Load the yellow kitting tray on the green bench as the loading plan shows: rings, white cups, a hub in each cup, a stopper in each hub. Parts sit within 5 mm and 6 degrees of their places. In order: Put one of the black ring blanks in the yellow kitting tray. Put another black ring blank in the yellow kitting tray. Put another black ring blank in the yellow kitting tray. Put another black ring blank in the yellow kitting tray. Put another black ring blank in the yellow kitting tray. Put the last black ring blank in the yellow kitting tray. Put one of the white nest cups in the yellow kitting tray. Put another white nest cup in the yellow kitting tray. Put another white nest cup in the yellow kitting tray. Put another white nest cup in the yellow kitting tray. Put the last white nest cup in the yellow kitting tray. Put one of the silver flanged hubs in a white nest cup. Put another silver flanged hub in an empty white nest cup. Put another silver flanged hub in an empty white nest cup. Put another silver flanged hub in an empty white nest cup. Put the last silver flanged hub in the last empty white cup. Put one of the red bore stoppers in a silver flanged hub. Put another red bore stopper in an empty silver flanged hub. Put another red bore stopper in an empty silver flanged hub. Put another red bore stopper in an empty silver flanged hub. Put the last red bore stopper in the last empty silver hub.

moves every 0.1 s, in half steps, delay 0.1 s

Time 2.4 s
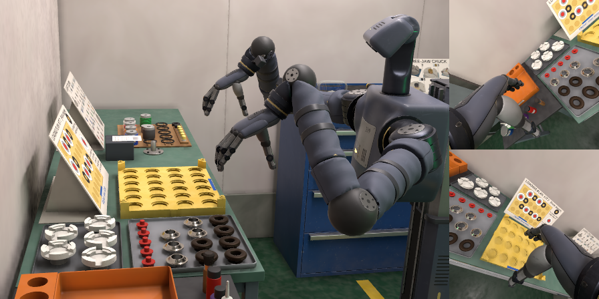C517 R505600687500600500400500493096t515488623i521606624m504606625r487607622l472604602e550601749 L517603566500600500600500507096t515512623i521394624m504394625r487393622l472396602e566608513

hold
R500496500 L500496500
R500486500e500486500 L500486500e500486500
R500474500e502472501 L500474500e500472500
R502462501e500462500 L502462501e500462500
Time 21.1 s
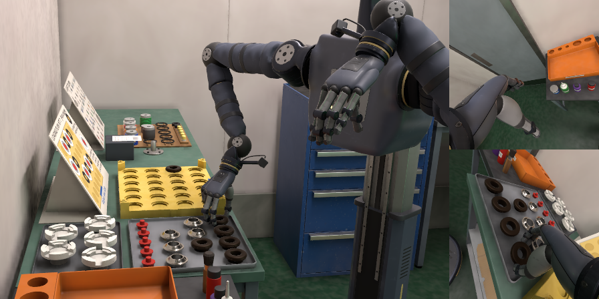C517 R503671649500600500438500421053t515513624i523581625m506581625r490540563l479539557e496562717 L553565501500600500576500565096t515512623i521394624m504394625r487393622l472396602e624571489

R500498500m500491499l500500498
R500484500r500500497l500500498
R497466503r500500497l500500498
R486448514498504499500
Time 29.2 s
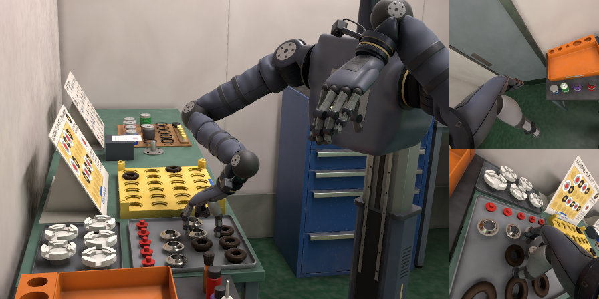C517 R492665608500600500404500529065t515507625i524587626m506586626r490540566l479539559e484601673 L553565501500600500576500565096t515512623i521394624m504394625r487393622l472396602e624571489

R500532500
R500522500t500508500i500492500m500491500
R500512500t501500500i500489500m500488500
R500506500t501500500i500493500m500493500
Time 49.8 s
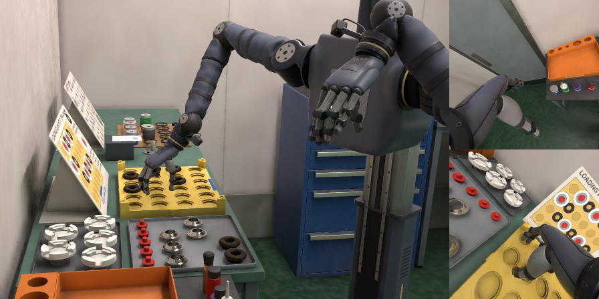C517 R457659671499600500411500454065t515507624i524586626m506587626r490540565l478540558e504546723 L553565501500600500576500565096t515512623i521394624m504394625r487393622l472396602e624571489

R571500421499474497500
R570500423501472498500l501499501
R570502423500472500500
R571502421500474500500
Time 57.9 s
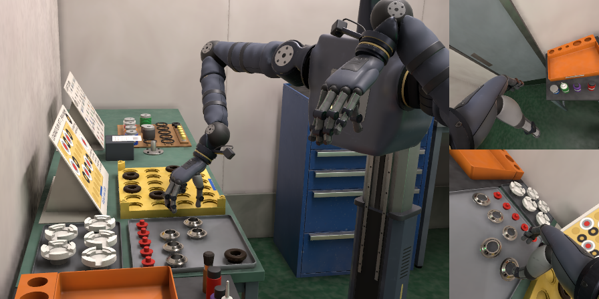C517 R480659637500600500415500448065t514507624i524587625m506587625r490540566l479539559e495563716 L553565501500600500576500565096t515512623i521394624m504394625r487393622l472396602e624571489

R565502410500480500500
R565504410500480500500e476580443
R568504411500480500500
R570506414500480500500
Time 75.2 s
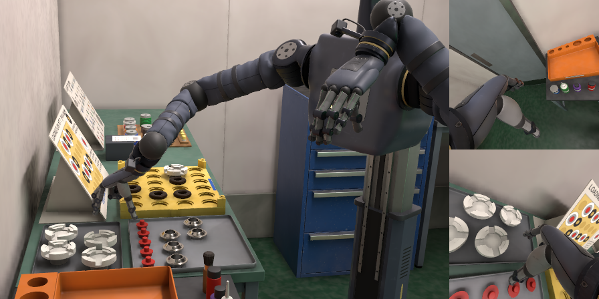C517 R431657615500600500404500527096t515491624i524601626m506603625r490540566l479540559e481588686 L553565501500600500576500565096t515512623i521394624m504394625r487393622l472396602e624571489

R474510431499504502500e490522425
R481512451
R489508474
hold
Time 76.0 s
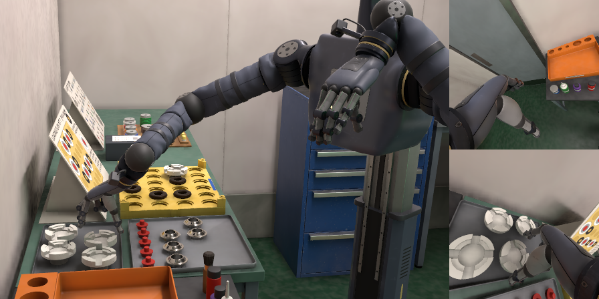C517 R425660601499600500404499529096t515491624i524601626m506603625r490540566l479540559e479594668 L553565501500600500576500565096t515512623i521394624m504394625r487393622l472396602e624571489

R501534498
R500528500t500505500i500499499m500496500
R502518501t500513500i500491499m500488500
Rt500512500i500492499m500488500
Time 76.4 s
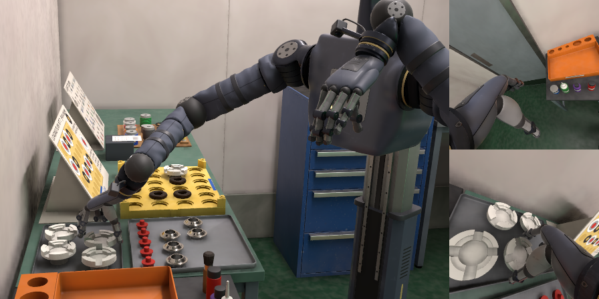C517 R425667601500600500404500529091t515494624i524599626m506600625r490540566l479540559e480597666 L553565501500600500576500565096t515512623i521394624m504394625r487393622l472396602e624571489

R500500500t500506500i500494499m500490500
Ri500504500m500499500
Rt500508501i500502501m500498500r500501498l500500499
Rt500514501i500499501m500496500r500500497l500500497
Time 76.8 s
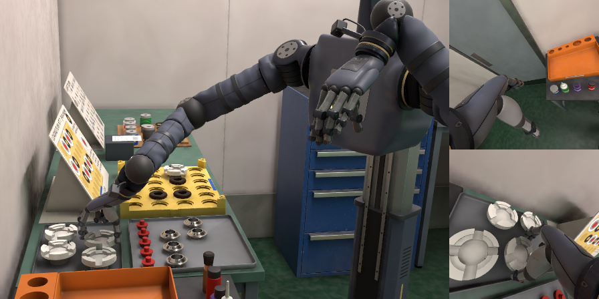C517 R425667601499600500404499529081t515499624i524596626m506594625r490540566l479540559e480597666 L553565501500600500576500565096t515512623i521394624m504394625r487393622l472396602e624571489

Rt500512501m500494500r500500497
R499500502i500496501m500492500r500500497l501500497
Rm500491500r500500497
R500498500r500500497l501501498
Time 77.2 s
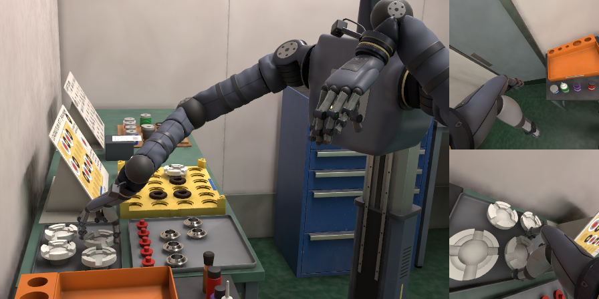C517 R425667601499600500404499529079t516502625i524596626m506595625r490540562l479540556e480597666 L553565501500600500576500565096t515512623i521394624m504394625r487393622l472396602e624571489

R500484500i499497500m500492500r500500497l500500498
R503470503
R511462526r500501497l500500498
R522464552
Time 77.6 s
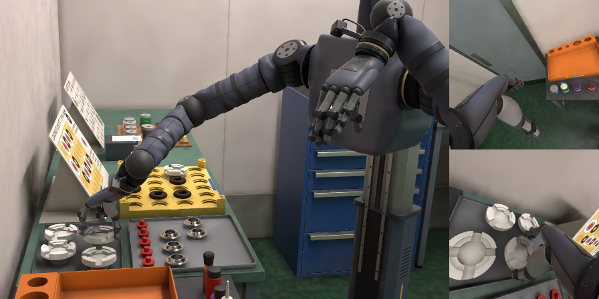C517 R426663602499600500404499529079t516502625i523595626m506595625r490540559l479540554e480596667 L553565501500600500576500565096t515512623i521394624m504394625r487393622l472396602e624571489

R529474577
R537486590t499511500i500498500r499501499l500501499e513462591
R540490598
R540492598
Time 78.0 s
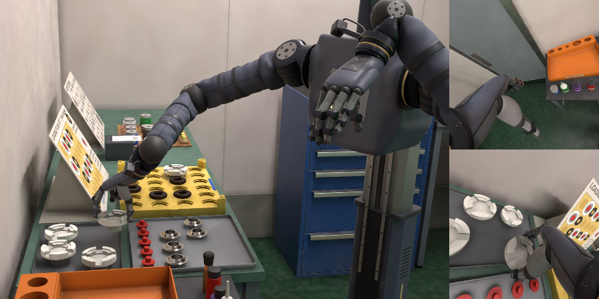C517 R433658619499600500404499529078t515502625i524595626m506595625r490541557l478541552e481590684 L553565501500600500576500565096t515512623i521394624m504394625r487393622l472396602e624571489

R541494596r500502499l500501499
R541494596
R540494598
R540496598
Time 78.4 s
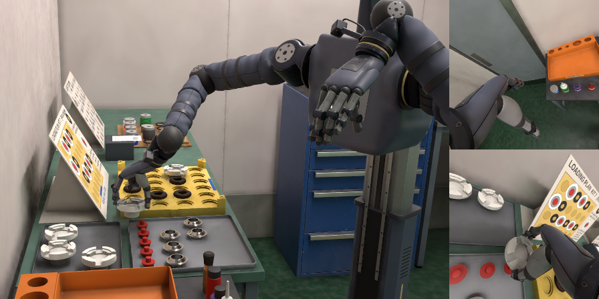C517 R442657641499600500404499529079t515502624i524595626m506595625r490543556l478542551e487579703 L553565501500600500576500565096t515512623i521394624m504394625r487393622l472396602e624571489

R540496598
R540496598
R538496598
R541496596
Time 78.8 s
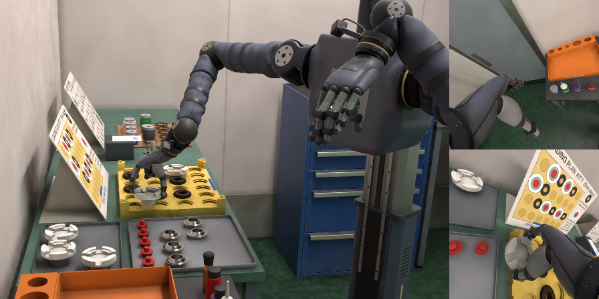C517 R451656662499600500404499529079t515502624i524595626m506595625r490543556l478542551e494562715 L553565501500600500576500565096t515512623i521394624m504394625r487393622l472396602e624571489

R541496596
R540498598e534434518
R540500598e532442513
R539500596499502497500
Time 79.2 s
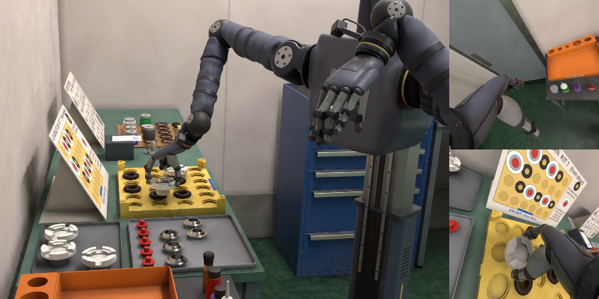C517 R459656684499600500404499529079t515502624i524595626m506595625r490543556l478542551e501545720 L553565501500600500576500565096t515512623i521394624m504394625r487393622l472396602e624571489

R538502593
R534504587
R528508570
R521510550
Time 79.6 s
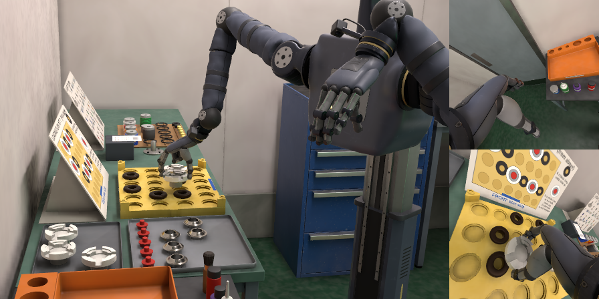C517 R467657703500600500405500530079t515502624i524595626m506595625r490543556l478542551e507535722 L553565501500600500576500565096t515512623i521394624m504394625r487393622l472396602e624571489

R511506526
R503502508502500501500
hold
hold
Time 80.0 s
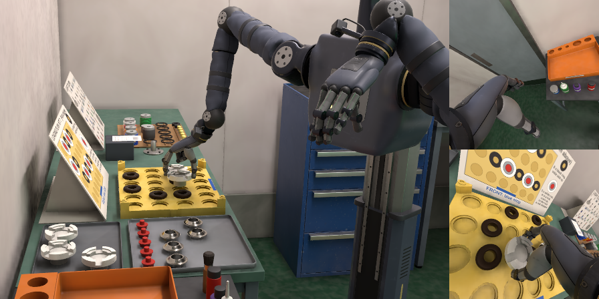C517 R469658708500600500404500530079t515502624i524595626m506595625r490543556l478542551e508535722 L553565501500600500576500565096t515512623i521394624m504394625r487393622l472396602e624571489

R502506496503500499500
R502514496505500498500
R502520496t501511501
R501520498
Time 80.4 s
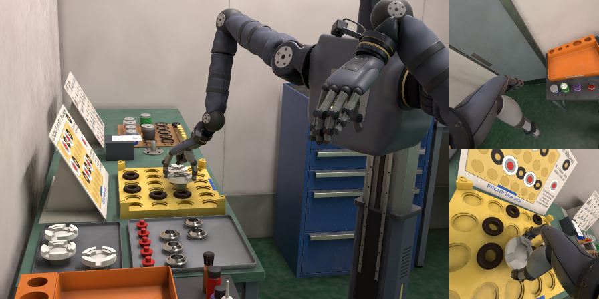C517 R470660708501600502405500530079t515502624i524595626m506595625r490543556l478542551e507536722 L553565501500600500576500565096t515512623i521394624m504394625r487393622l472396602e624571489

R500514500
R500510500t500508501m500494500
Rt500503500i500499500m500498500
R500498500t500499500i500501500m500501500
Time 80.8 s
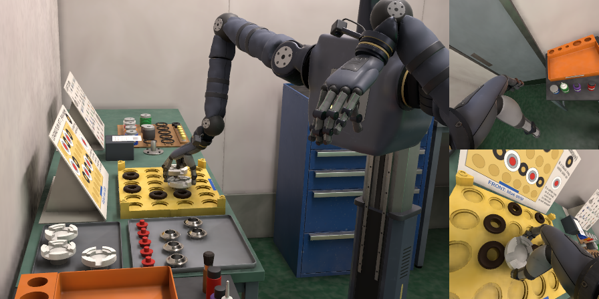C517 R470663708501600502405500530079t516501625i524595626m506595625r490543556l478542551e505540722 L553565501500600500576500565096t515512623i521394624m504394625r487393622l472396602e624571489

R500492500t500498500i500502500m500502500
R501486498t500497500i500504500m500503500
R503474499t500496500i500505500m500504500
R500466494500498500500t500492499i500503500m500506500r500498504l500498504
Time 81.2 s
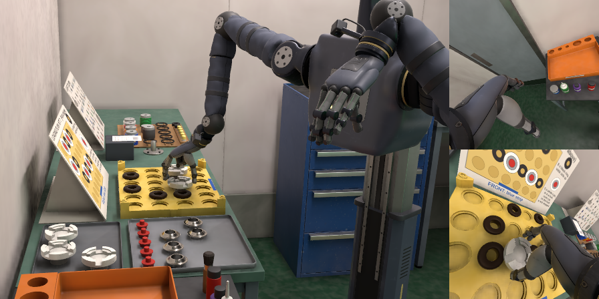C517 R470661707501600502405500530085t516498625i524599626m506598625r490543556l478542551e505539722 L553565501500600500576500565096t515512623i521394624m504394625r487393622l472396602e624571489

R498472462500494500500i500502500m500504500r500499503l500499503
R496482425500488500500r500498506l501498505
R493490405500484500500r500500504l501500503
R488494398500482500500r500500504l500500503
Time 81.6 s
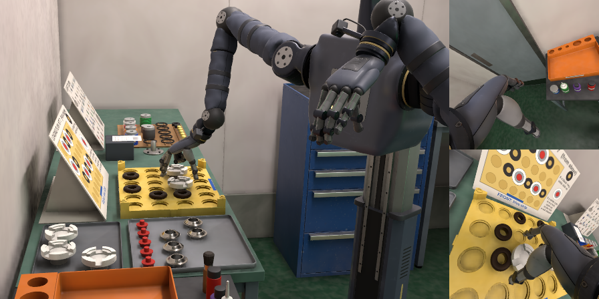C517 R469656697501600503403500524096t515491624i524602626m506602626r490541561l478540555e507535722 L553565501500600500576500565096t515512623i521394624m504394625r487393622l472396602e624571489

R482498396498480499500r500500502l500500502
R478498396498480499500r500500502
R472498398500480500500r500500502l500500501
R465498400500480500500l500500501
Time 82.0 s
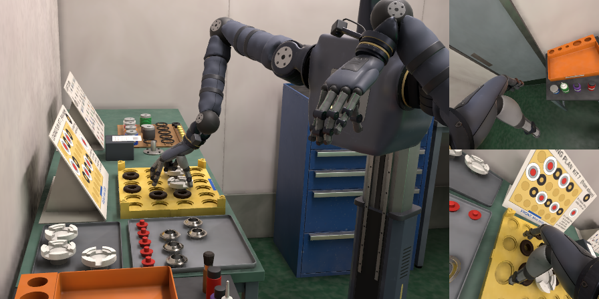C517 R465655674501600502400501509096t515491624i524602626m506602626r490541564l478540558e502543721 L553565501500600500576500565096t515512623i521394624m504394625r487393622l472396602e624571489

R458498401497480501500r500499501
R453500403497480501500r500499501
R449500408500478500500l501499501
R443500412500478500500
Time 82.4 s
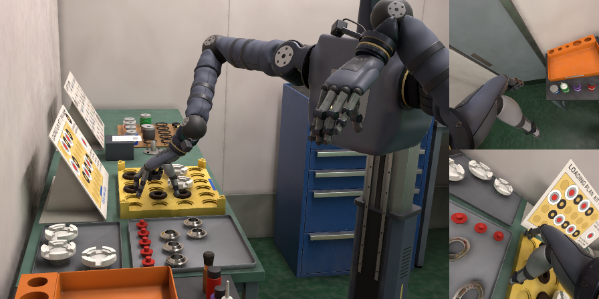C517 R455655652501600502400501494096t516491624i524602626m506602626r490540566l478540559e496557717 L553565501500600500576500565096t515512623i521394624m504394625r487393622l472396602e624571489

R436500418497480501500
R431502420497480501500
R425502424499478502500
R421502429499478502500
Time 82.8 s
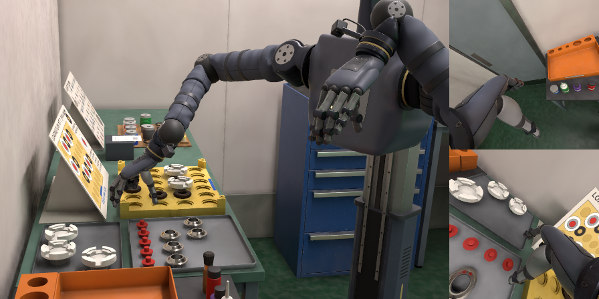C517 R441655634501600501403501478096t516491624i524601626m506602626r490540566l479539560e490571710 L553565501500600500576500565096t515512623i521394624m504394625r487393622l472396602e624571489

R418502436499480502500
R414502441497480501500e471536439
R410504446497480501500e468528431
R408506450499482502500
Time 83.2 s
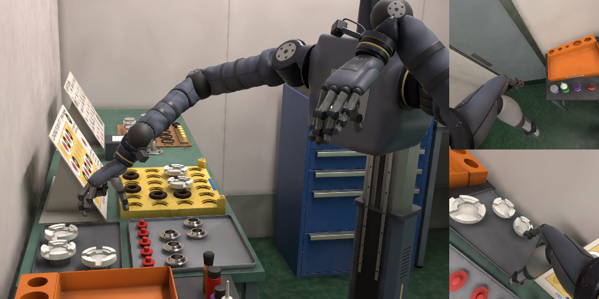C517 R422656620501600500407501462096t516491624i524602626m506602626r490540566l479539560e484581697 L553565501500600500576500565096t515512623i521394624m504394625r487393622l472396602e624571489

R410508457499484502500
R416508464499484502500
R431510474499488502500
R448512483499492502500
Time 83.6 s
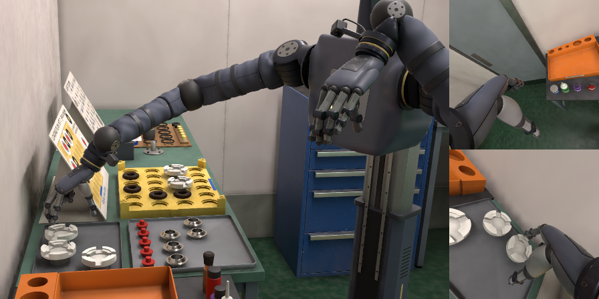C517 R403658610501600500413501451096t516491624i524602626m506602625r490540566l479539560e478586680 L553565501500600500576500565096t515512623i521394624m504394625r487393622l472396602e624571489

R472508495501496503500
R491504501
R499500502499500502500
hold
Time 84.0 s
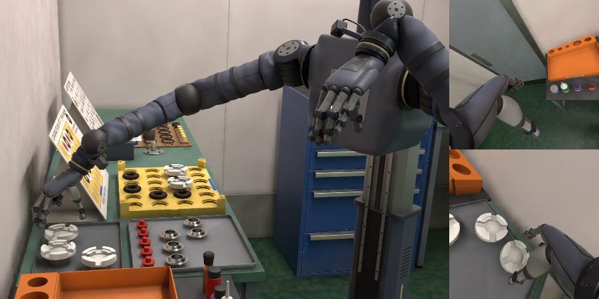C517 R398659609500600500414500449096t516491624i524601626m506602625r490540566l479539560e476588672 L553565501500600500576500565096t515512623i521394624m504394625r487393622l472396602e624571489

hold
hold
hold
R499516502
R497532503
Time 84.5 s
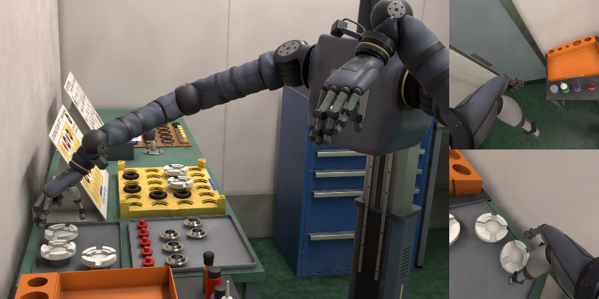C517 R398660609500600500414500449096t516491624i524602626m506602625r490540566l479539560e477588672 L553565501500600500576500565096t515512623i521394624m504394625r487393622l472396602e624571489

R497536501
R500530500t499507501i500499500m500496500
R500518500t499515501i500491500m500489500
R500506500m500488500
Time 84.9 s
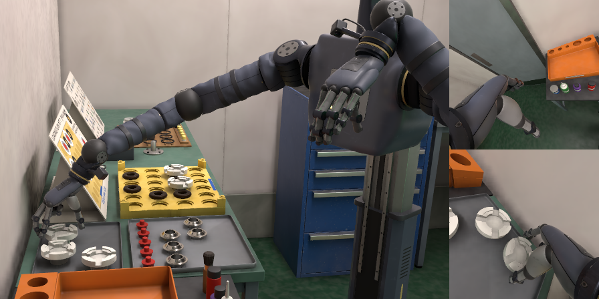C517 R398667609500600500414500448090t515495624i524599626m506600625r490540566l479539560e477591669 L553565501500600500576500565096t515512623i521394624m504394625r487393622l472396602e624571489

R500500500t500502500i500494499m500490500
Rt500502501i500505500m500500499
Rt501508501i500504501m500499500r500500498l500500498
Rt500514501i500501501m500499500r500500497l501500497
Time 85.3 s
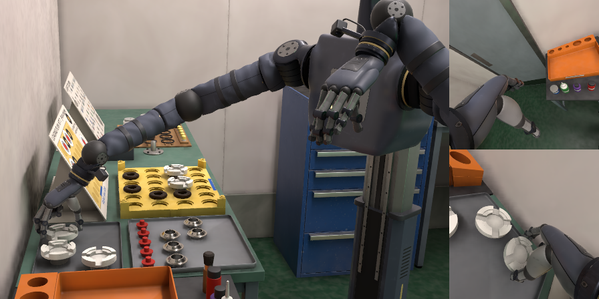C517 R397667609500600500414500449082t515499625i524597626m506594625r490540566l479539560e477592668 L553565501500600500576500565096t515512623i521394624m504394625r487393622l472396602e624571489

Rt500511500m500496500r500500497
Rt500508500i499497500m500493500r500500497l501501497
Ri499496500m500492500r500500497
R500496500t500508500r500500497l500500498
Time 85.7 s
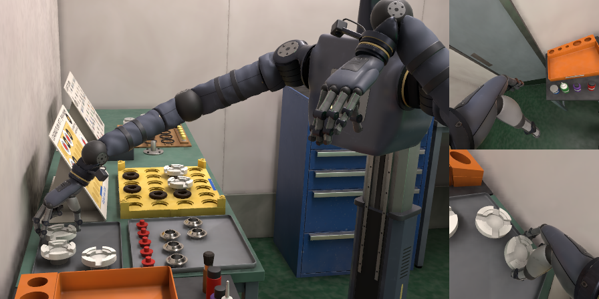C517 R397667609500600500414500449079t515502625i524597627m506596625r490540562l479540556e477592668 L553565501500600500576500565096t515512623i521394624m504394625r487393622l472396602e624571489

R502484501t500509500m500492500r500500497l500500498
R506470502
R523464512500502500500t499510501i500498500r500501497l500501498
R549466522500504500500
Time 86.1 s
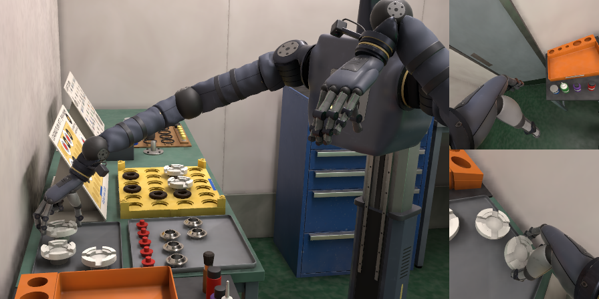C517 R398663609500600500414500449079t515502624i523596626m506595625r490540559l479540553e477591671 L553565501500600500576500565096t515512623i521394624m504394625r487393622l472396602e624571489

R571476538500506500500e514470588
R585486545500508500500r499501499l500501499
R591492552501510498500
R590494556499510497500
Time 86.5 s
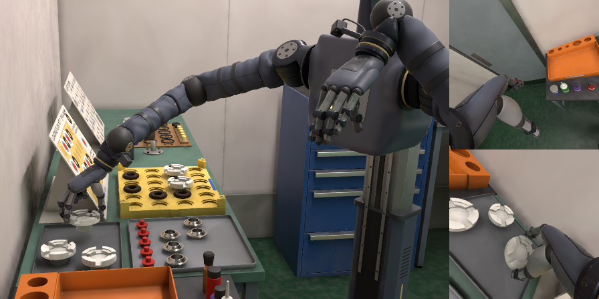C517 R414658618499600500412499453079t515502625i523596626m506595625r490541557l478541552e481585688 L553565501500600500576500565096t515512623i521394624m504394625r487393622l472396602e624571489

R585494561501510498500r500501499
R581494565501510498500
R575496571499510497500
R567496579501510498500
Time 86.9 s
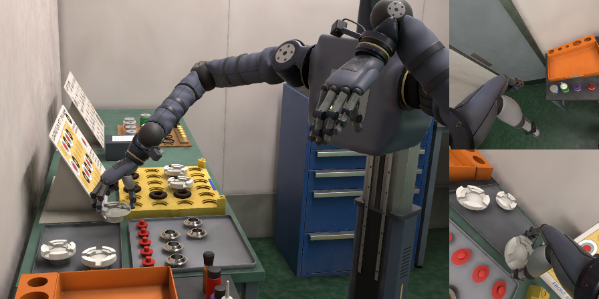C517 R433657631499600500408499460079t515502625i523596626m506595625r490542556l478541551e488576705 L553565501500600500576500565096t515512623i521394624m504394625r487393622l472396602e624571489

R560496585501512498500
R552496590501512498500
R539498596501512498500
R527496599500512500500
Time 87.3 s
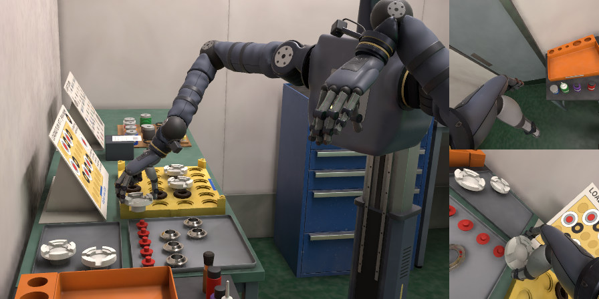C517 R445656650499600500405500469079t515502625i523596626m506595625r490542556l478541551e494561716 L553565501500600500576500565096t515512623i521394624m504394625r487393622l472396602e624571489

R515498601500512500500
R504498603501512498500
R490498604501512498500
R480498602500512500500
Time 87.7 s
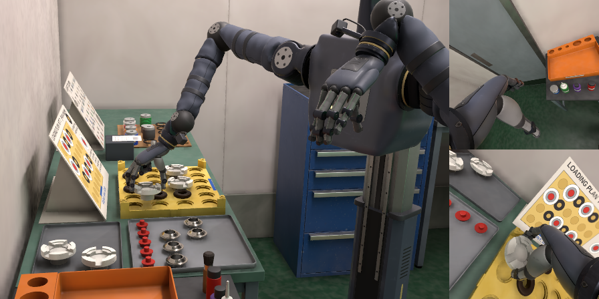C517 R447656673500600500403500477079t515502625i523596626m506595625r490542556l478541551e500547720 L553565501500600500576500565096t515512623i521394624m504394625r487393622l472396602e624571489

R473498599500512500500
R465498596500510500500
R460500594500510500500
R454500591500510500500
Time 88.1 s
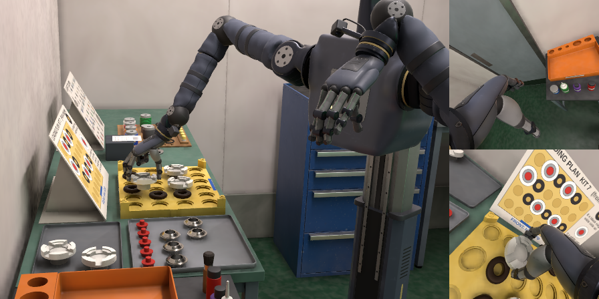C517 R441656694500600500401500485079t515502625i523596626m506595625r490542556l478541551e503542721 L553565501500600500576500565096t515512623i521394624m504394625r487393622l472396602e624571489

R452502586500508500500
R452504576502508501500
R461506560502506501500
R471508544502504501500
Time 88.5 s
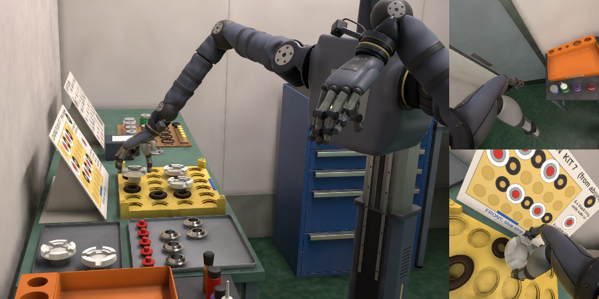C517 R431657712500600500400500492079t515502625i523596626m506595625r490542556l478541551e503545722 L553565501500600500576500565096t515512623i521394624m504394625r487393622l472396602e624571489

R485506522
R495500507
hold
hold
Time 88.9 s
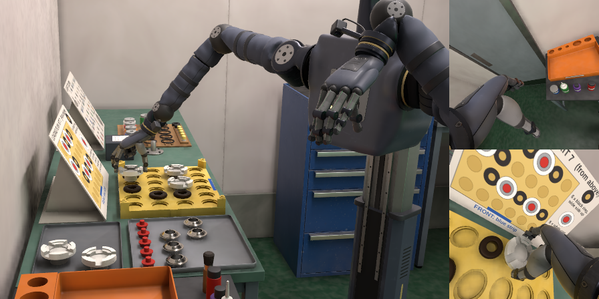C517 R428658717500600500400500493079t515502625i523596626m506595625r490542556l478541551e502548722 L553565501500600500576500565096t515512623i521394624m504394625r487393622l472396602e624571489

R503508499504500500500
R503518499506500500500
R503524499504500500500
R500520500
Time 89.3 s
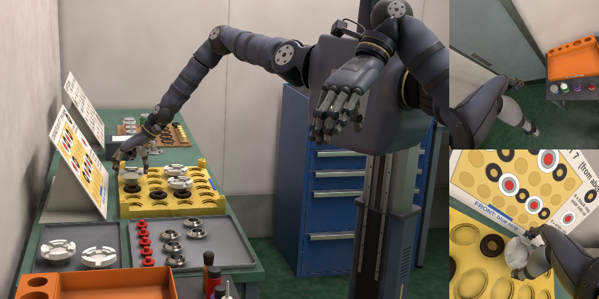C517 R428660716500600503400500493079t515502625i523596626m506595625r490542556l478541551e501549721 L553565501500600500576500565096t515512623i521394624m504394625r487393622l472396602e624571489

R503516499
R501508498t499507500i501498500m500494500
Rt500502500i500499500m500498500
Rt500499500i500501500m500501500
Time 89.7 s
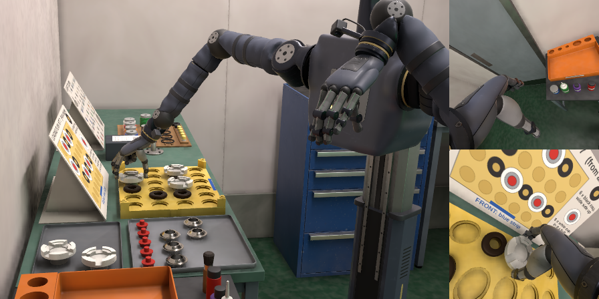C517 R428664716500600504400501493079t514502625i524596626m506595625r490542556l478541551e500552721 L553565501500600500576500565096t515512623i521394624m504394625r487393622l472396602e624571489

R500494500t500498500i499503500m500502500
R502486501t500497500i500504500m500503500
R502474501t500496500i500504500m500504500
R505464493t500493500i500504500m500505500r500500503l500499502
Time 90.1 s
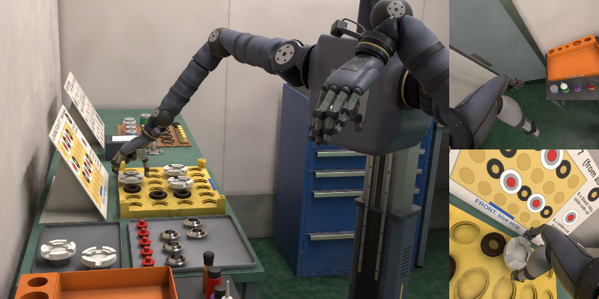C517 R428662717500600504400500493086t514498625i524600626m506598625r490542556l478541551e501551721 L553565501500600500576500565096t515512623i521394624m504394625r487393622l472396602e624571489

R520470463498498499500i500501500r500499504l500498505
R535482430t501496500r500498507l500499504
R541492409500496500500i500501500r500499505
R542494401500496500500r500499505l501500502
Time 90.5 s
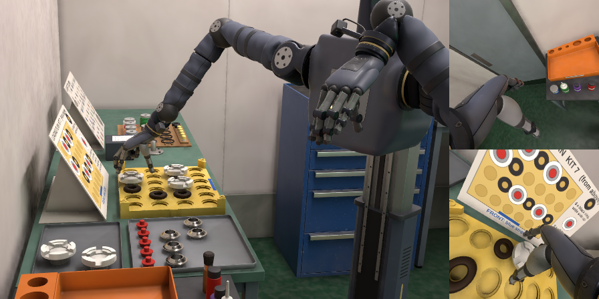C517 R433656706500600503400500492096t515491624i524602626m506602625r490540562l478540556e502544720 L553565501500600500576500565096t515512623i521394624m504394625r487393622l472396602e624571489

R538496397498496499500r500500502
R534498395498496499500r500500502l500500502
R528500395498496499500l500500502
R522498392500494500500
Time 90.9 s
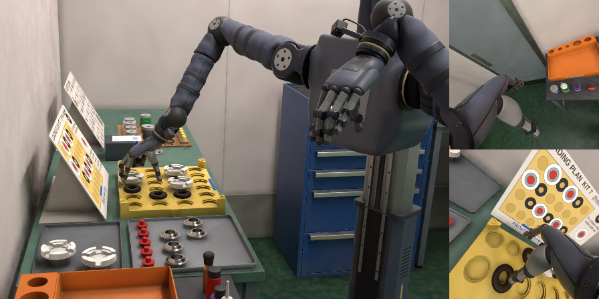C517 R441655683500600503401500489096t515491624i524602626m506602625r490540566l478540558e500543719 L553565501500600500576500565096t515512623i521394624m504394625r487393622l472396602e624571489

R515498389500494500500
R508500391498496499500
R501500390498496499500l501499501
R492500391498494499500
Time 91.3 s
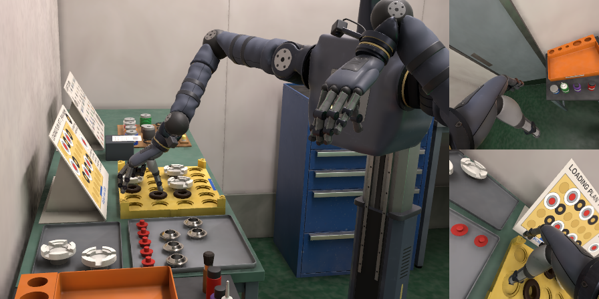C517 R444655659500600502401500485096t515491624i524602626m506602625r490540566l478540559e497553717 L553565501500600500576500565096t515512623i521394624m504394625r487393622l472396602e624571489

R483500392498494499500
R476502393499494502500
R469502395499496502500
R462502396500496500500
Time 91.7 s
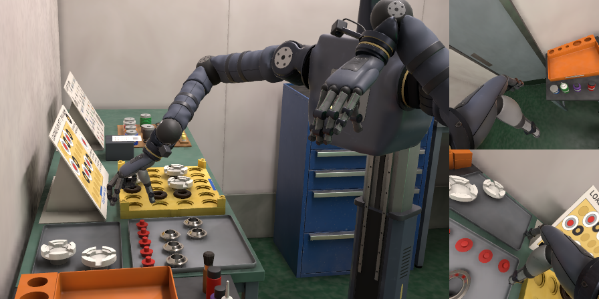C517 R440655635500600501402500481096t515491624i524602626m506602625r490540566l479539560e492573711 L553565501500600500576500565096t515512623i521394624m504394625r487393622l472396602e624571489

R454500399500496500500
R449502402499496502500
R443504406497494501500e473546411
R439504411e473534407
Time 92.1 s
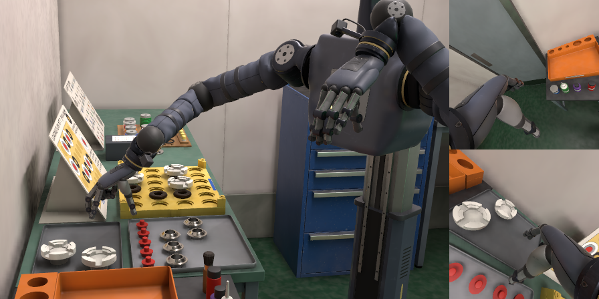C517 R429656613501600501402501478096t515491624i524602626m506602625r490540566l479539560e486590694 L553565501500600500576500565096t515512623i521394624m504394625r487393622l472396602e624571489

R433502415499496502500e477528402
R429506419499496502500e481520397
R427506425498496504500e483510398
R429508435e487502400
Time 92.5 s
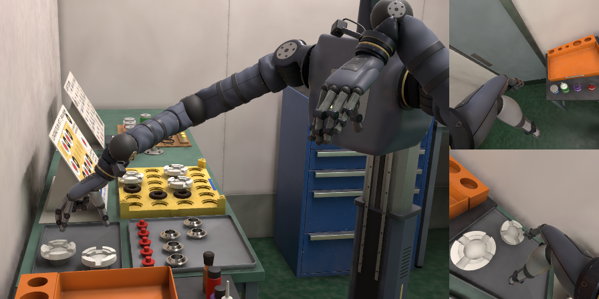C517 R414657595501600501403501474096t515491624i524602626m506602625r490540566l479539560e480596672 L553565501500600500576500565096t515512623i521394624m504394625r487393622l472396602e624571489

R440510450499498502500
R456512465
R476510484
hold
